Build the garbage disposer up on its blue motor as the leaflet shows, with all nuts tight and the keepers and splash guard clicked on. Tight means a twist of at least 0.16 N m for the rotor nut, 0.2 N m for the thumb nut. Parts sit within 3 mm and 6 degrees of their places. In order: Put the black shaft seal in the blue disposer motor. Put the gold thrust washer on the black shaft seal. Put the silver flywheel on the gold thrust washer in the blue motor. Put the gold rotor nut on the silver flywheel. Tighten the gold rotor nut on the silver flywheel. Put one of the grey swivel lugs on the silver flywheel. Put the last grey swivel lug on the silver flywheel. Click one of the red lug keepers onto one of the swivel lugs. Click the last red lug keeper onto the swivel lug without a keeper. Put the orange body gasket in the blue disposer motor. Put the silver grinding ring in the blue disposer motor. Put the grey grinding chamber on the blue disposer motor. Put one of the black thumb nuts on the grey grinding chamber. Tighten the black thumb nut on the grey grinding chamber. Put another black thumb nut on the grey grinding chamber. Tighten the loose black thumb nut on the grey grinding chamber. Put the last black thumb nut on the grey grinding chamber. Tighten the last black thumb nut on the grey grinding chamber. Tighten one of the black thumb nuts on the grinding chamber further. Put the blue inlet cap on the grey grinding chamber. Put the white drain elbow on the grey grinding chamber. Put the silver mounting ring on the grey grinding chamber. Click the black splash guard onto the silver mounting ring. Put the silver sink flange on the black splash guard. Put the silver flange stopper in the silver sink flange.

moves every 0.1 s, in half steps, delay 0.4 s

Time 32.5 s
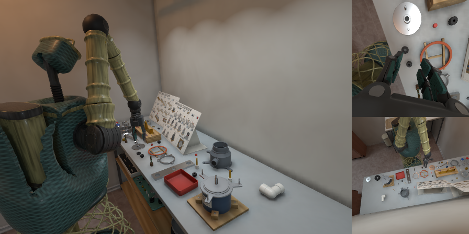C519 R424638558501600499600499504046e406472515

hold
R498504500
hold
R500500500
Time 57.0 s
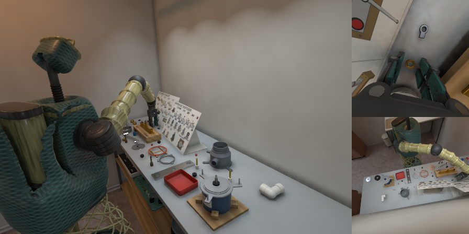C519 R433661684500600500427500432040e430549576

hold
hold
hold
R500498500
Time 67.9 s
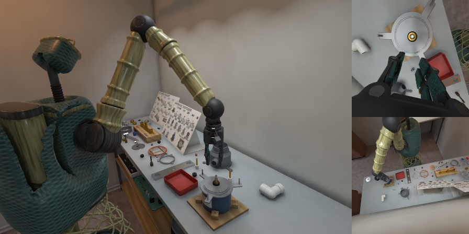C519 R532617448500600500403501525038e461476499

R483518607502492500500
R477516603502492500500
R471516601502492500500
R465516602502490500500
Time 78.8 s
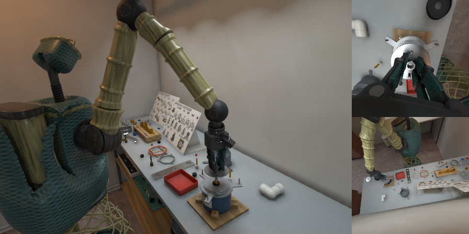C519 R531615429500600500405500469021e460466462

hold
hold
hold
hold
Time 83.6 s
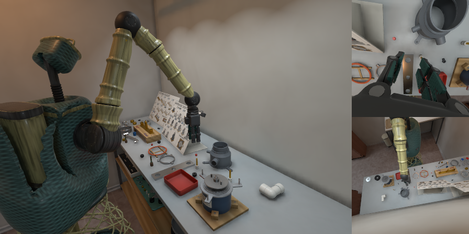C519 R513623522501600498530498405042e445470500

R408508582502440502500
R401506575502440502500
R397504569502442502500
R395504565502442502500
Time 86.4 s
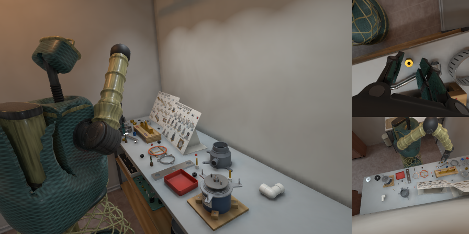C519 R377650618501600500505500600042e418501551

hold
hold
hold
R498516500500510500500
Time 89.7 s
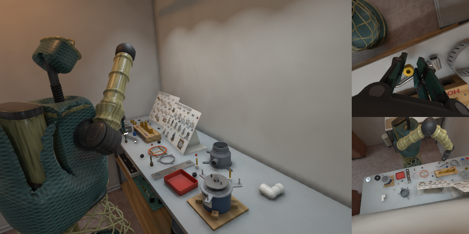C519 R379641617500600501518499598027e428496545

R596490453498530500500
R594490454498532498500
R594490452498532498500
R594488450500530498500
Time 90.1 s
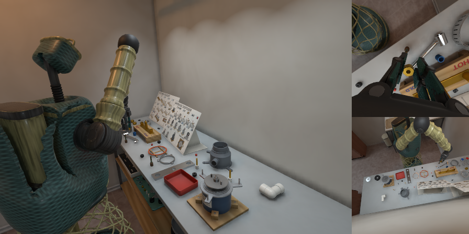C519 R397634607500600501537499593027e437487533

R596488451500530500500
R596488453500530500500
R594490452498530498500e538484450
R594490450498530498500e534484450
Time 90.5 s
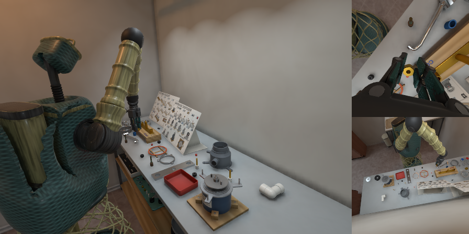C519 R418631597500600500558500581027e445481522

R596490449498530498500e530484449
R596490447500532498500
R594492448500532498500
R594492450498530498500
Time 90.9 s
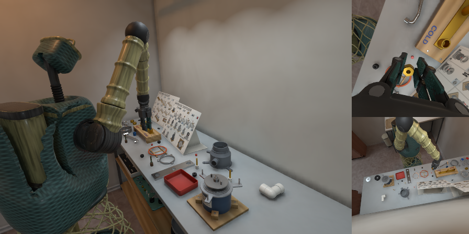C519 R439629586500600500575500566027e455478510

R594492448498530498500
R594492448500530498500
R591494444500530498500
R589494442498530498500
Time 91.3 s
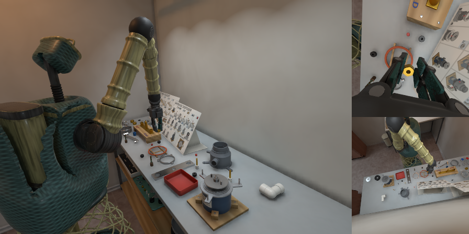C519 R460627575500600501589500546027e462475498

R587494442498530498500
R585492438500532498500
R581490432500532498500
R577490428498530498500
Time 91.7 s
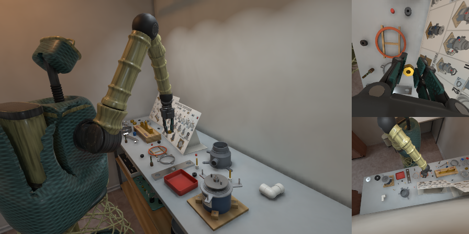C519 R478626564500600501596500527027e466474490

R577490426498530498500e514496449
R574492422498530498500e514498449
R572492416498530498500e506496452
R568490417498530498500e500496454
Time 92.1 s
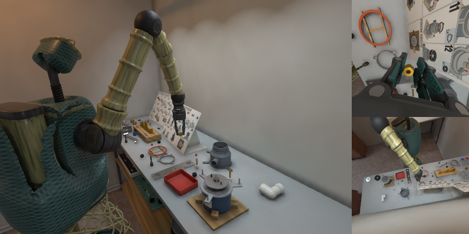C519 R499625548500600501600500501027e471473476

R564488413498532498500e498494454
R558488409498530498500e494492454
R552488405500530498500e490492454
R547486404500530498500e477488471
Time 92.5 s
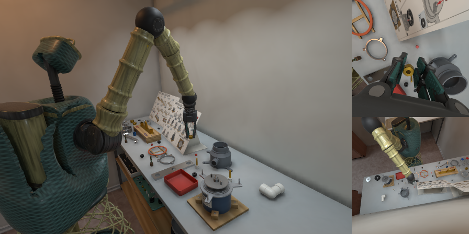C519 R515623530500600500598500478027e474473463

R541486402498530500500e462482504
R533484400496532500500e457480524
R529484399498532498500e457480528
R525484395498530498500e463484524
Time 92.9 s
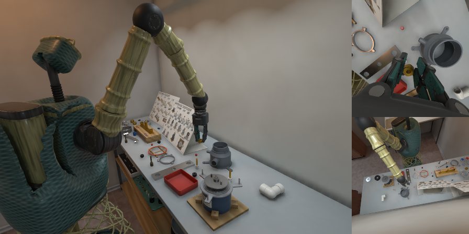C519 R527621510500600501590501456027e472471453

R517482393498530498500e467486522
R509480395498530500500e467486522
R503482396498530500500e473490519
R499484396498530500500e479492515
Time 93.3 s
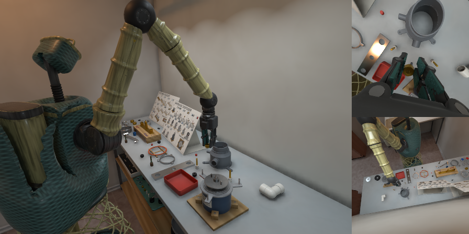C519 R534619488500600501577501436027e464468455

R497482392498530500500e483494513
R495482392496530500500e485496523
R493482394496532500500e494500542
R491486400498530500500e509506558
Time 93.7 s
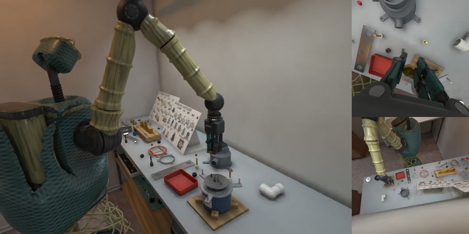C519 R536616467500600501562501422027e459466457

R494504420498524500500e527514557
R495520442498518500500e538522550
R498526468498512500500e536520538
R499522488e527514523
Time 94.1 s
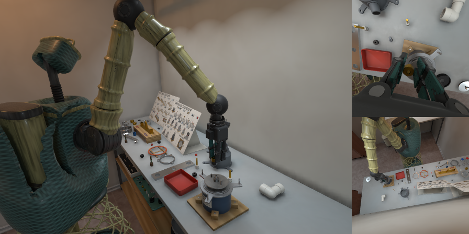C519 R535612441500600501539501408027e457465463

R498512498
hold
hold
hold
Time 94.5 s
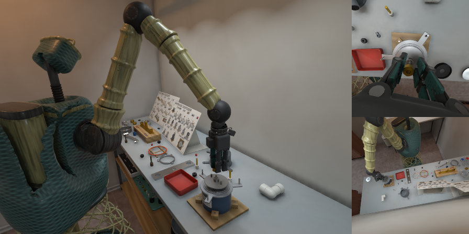C519 R534616430500600501528501404027e465469470

hold
R502510504e513510517
R504522506e527518531
R504522504e525518527
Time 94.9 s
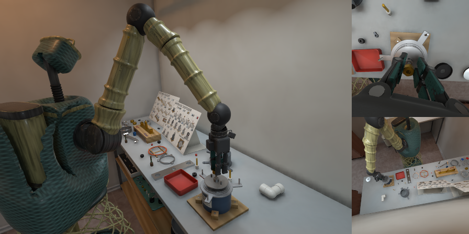C519 R534617430500600500528500404027e465469470

R502516500e517512517
R498510500e513508513
R498506500e509506514
hold
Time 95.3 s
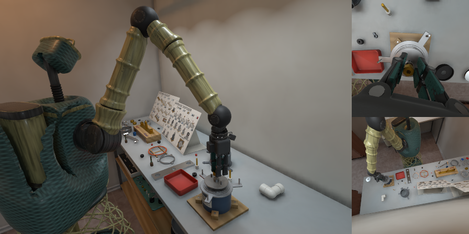C519 R535621431499600500528500404027e469472475

R500500502
hold
hold
R500500496500546500500
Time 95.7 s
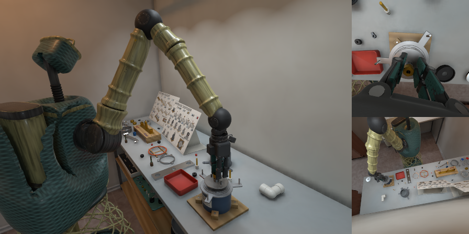C519 R534622430500600500528500404027e471474478

R500500490500592500500
R497498488498608500500e533548597
R495498488498610500500e535558602
R494498490498612502500e535564598
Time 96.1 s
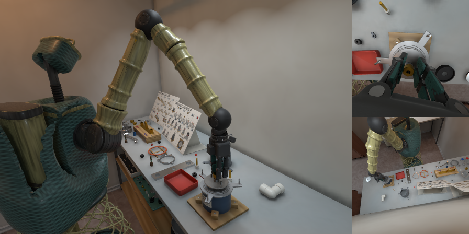C519 R534622430500600501515501401027e472475480

R492498492498610502500e532566593
R490498494498610500500e530570589
R488498497498610500500e528572583
R488498501498610502500e524572577
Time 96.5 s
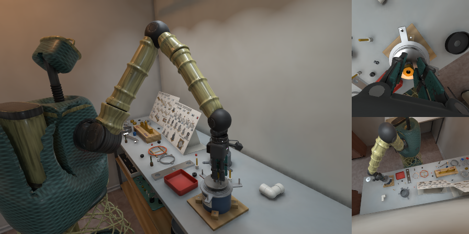C519 R534622427500600501437501422027e479486499

R488498503500602502515e521568565
R492498504500564502510e512544539
Re505518516
R498500500500504500500
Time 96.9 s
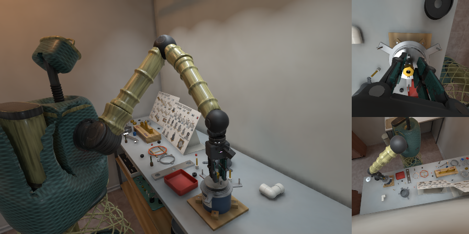C519 R531622426501600500401501485027e484496513

R498500500500498500500
R502498506500486500500
R505496514500476500500
R503496516500482500500
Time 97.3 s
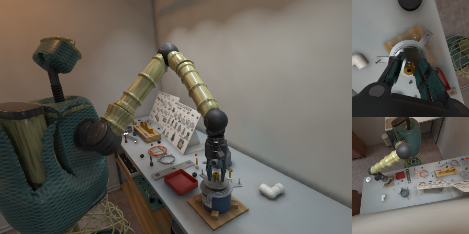C519 R530622426500600500403500523037e487506522

R503496514498486500500
R502498508498456500500e487476485
R500500504500418500500e482450455
R496500498502400500500
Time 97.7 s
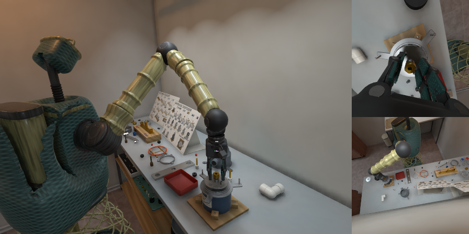C519 R531622429500600500401500512037e484503521

R496498498500396500500e473434427
R498498500500396500500
R500498502500396500500e472442421
R500500500500398500500
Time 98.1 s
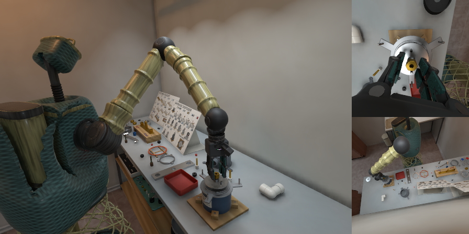C519 R531622429500600500408500460037e480494513

R498500500500398500500
R500498502500398500500e472452409
R500498500500404498500
R500498500500440498500
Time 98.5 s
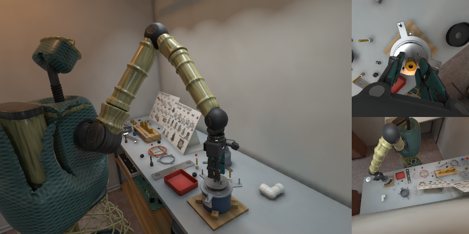C519 R531622429500600500455500411037e476484500

hold
R500498502498498500500
hold
R498500500500502500475
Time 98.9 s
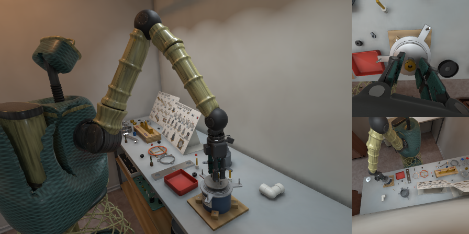C519 R531622429500600501528500404037e469472477

R498500500
hold
hold
R500498502500506500500
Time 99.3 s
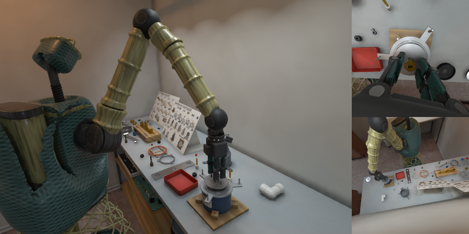C519 R531622429500600500529500404034e469473477

R500498502500544500500e512518547
R500498502500584500500
R500498502500602500500e529548599
R500498502500604500500
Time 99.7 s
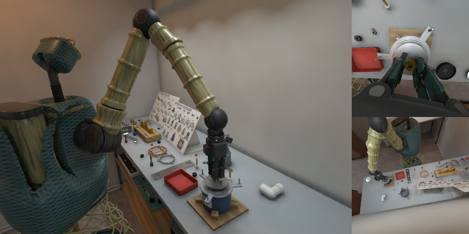C519 R531622429500600500527500404025e469473478

R500498502498606500500
R500498502498606500500e531566595
R500498502500604500500
R500498502500604502500e528572581
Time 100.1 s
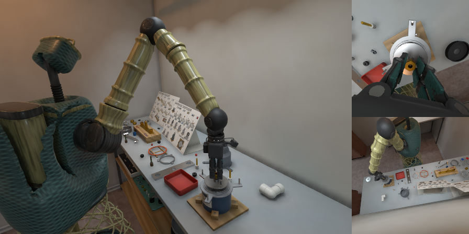C519 R531622429500600501458501409025e475482497

R500498502500606502500
R500498502498604500500e525574571
R502498502498604500500
R502498502500606500500e525572555
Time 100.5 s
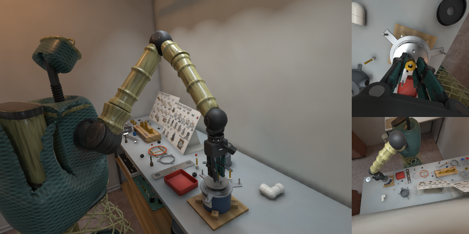C519 R531622429500600501409501458025e479491510

R502498502500606500500
R502498502500604500500e520566541
R502498502500604500500
R502498502500604500500e518564533
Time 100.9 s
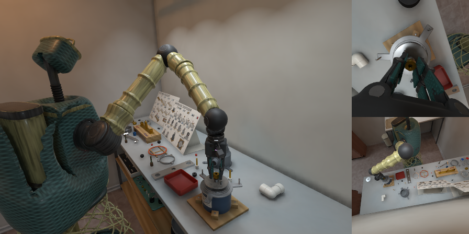C519 R531622429500600500411500545025e486511528

R502498500500606500500
R502498500498606500500e513558527
R502498502498604500500e513560525
R502498502500598500514e513556521
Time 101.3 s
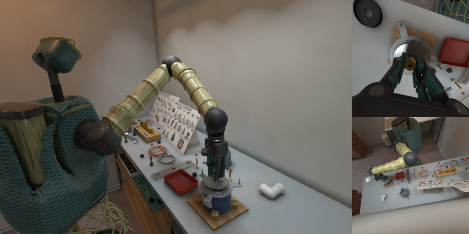C519 R531622429500600501470499595024e491525536

R502498502500562500512
hold
hold
R498500498498498500500
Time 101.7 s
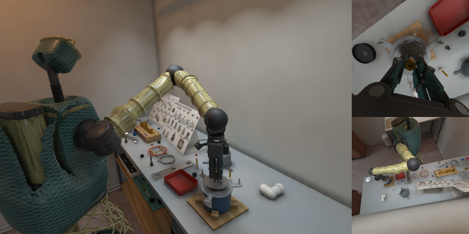C519 R531622430500600501545499589028e494537541

R498500500498486500500
R498502500500468500500
R498500500500438500500e493470488
R498498500500412500500e489458484
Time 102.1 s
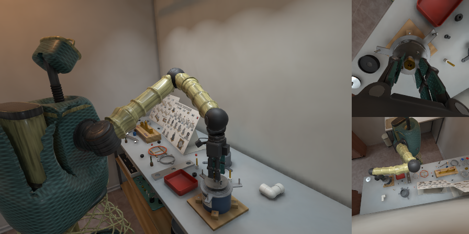C519 R531622430500600500553500585037e494539541

R498498500500400500500e487448481
R498498500500396500500e485442475
R498498500500396500500e483442473
R500498502500398500500e483442471
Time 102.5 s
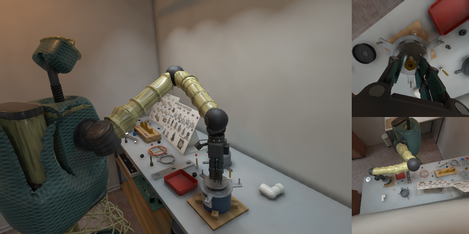C519 R531622430500600500512500599037e492532539

R500498502500398500500e482440467
R498500500500396500500e480438463
R498500500500396500500
R498498500500398500500e478436453
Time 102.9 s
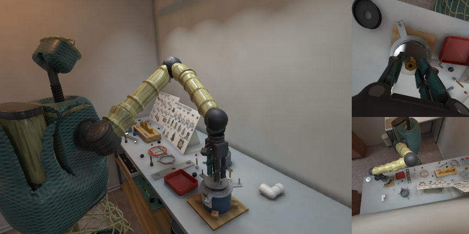C519 R531622430500600500438500579037e489520533

R500496500500396500500
R500498500500396500500e477436445
R500498502500398500500
R500498502500398500500e473438435
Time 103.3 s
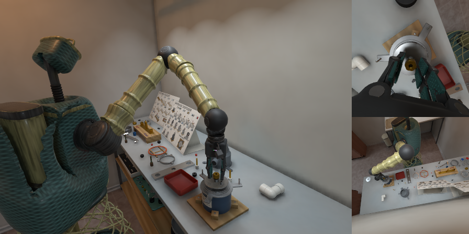C519 R531622430500600500401500512037e485505523

R500498500500398500500
R498498500500396500500e472440421
R498498500500398500500
R498498500500398500500e472448413
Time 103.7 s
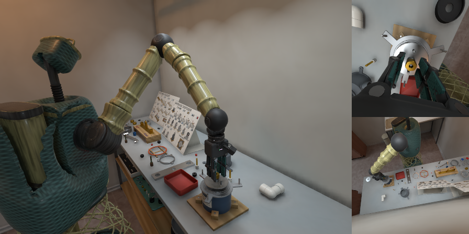C519 R531622430500600500422500438037e479491510

R500498500500396500500
R500498500500398498500
R500498500500398498500e474464409
R498498500500398500500
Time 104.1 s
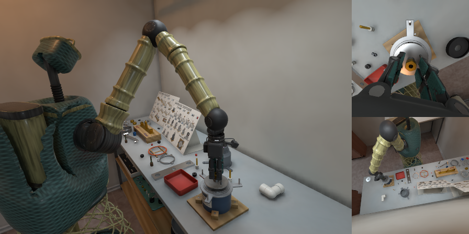C519 R531622430500600500489500401037e473479491

R500498502500398500500
R500500502500398500500
R498500498500400500500e482488419
R498500500500406500500e488494449
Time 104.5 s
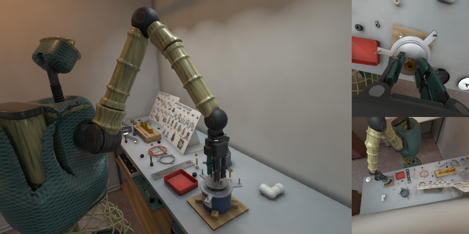C519 R531622430500600500563500422037e467470470

R498500502500442500500
R498500502498478500500
hold
hold
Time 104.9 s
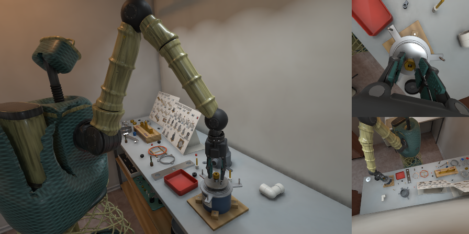C519 R531622429500600500599500487037e464467453

R500498500500502500475
hold
hold
hold
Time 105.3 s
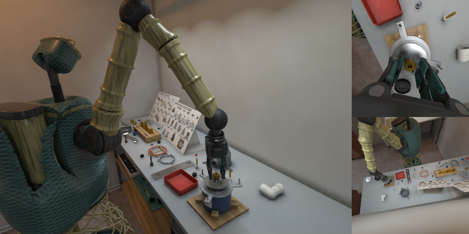C519 R531622430500600500600500497037e463467452

hold
R500500500
R500500500500520498500e505502520
R500500500500562498500
R500500500500594500500e520514587
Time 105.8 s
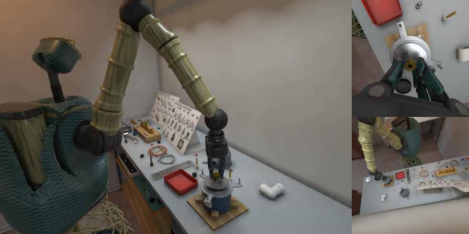C519 R531622430500600500600500496025e463467452

R500500502500606500500
R500500502498606500500
R500500500498606502500e529532609
R500500500498606502500
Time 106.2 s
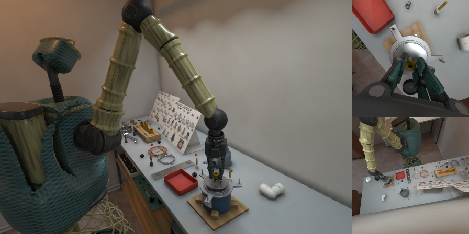C519 R531622430500600501590500457025e466469462

R498500500498606500500e531546609
R498500500498606500500
R498500502498606502500e531560603
R500500502500604502500e531566599
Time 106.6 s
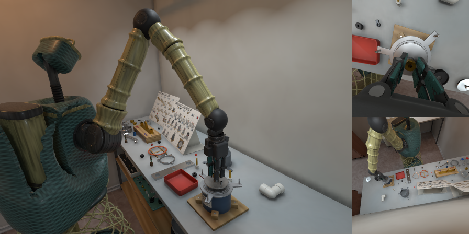C519 R531622429500600500530500405025e471475483

R500500502500604500500
R500498502498606500500e528570585
R500498502498606500500
R500498504498604500500e525574571
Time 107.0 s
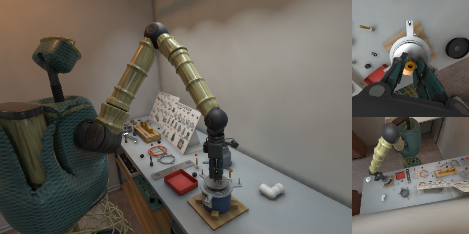C519 R531622429500600501452501412025e478487504

R500498504500604500500
R500498502500606500500e525572555
R500498502500606500500
R500498502500606500500e520570545
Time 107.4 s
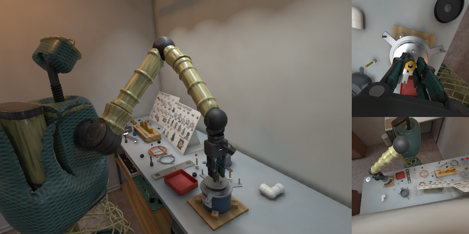C519 R531622429500600500404500474025e483502521

R502498502500606500500
R502498502500606500500e520566535
R502498502500606500500
R502498502500606500500e515560525
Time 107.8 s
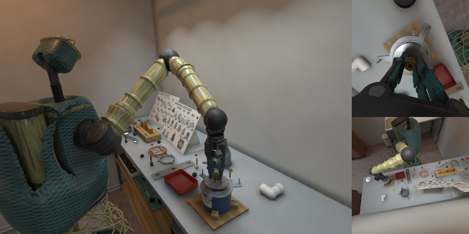C519 R531622429500600500414500551025e488517532

R502498502500606500500e515560523
R502498502500586500514
R502498502500544500512
hold
